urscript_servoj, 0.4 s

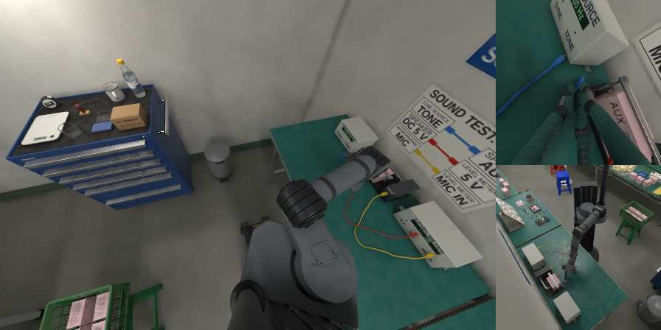R joints -34 79 87 80 -9 -56 110, 686 -281 19, 78 -36 -51, 46 -21 86, 14. Torso joints 834. Base. Camera 5 187 853, 51 14 -85, 26 -97 0
servoj([-0.5936, 1.3785, 1.5261, 1.3970, -0.1603, -0.9737, 1.9283])
rq_move(228)
set_torso([0.834])
set_base([0.000, 0.000, 0.0000])

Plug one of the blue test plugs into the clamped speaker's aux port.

servoj([-0.5923, 1.3766, 1.5318, 1.3930, -0.1579, -0.9735, 1.9266])
rq_move(255)
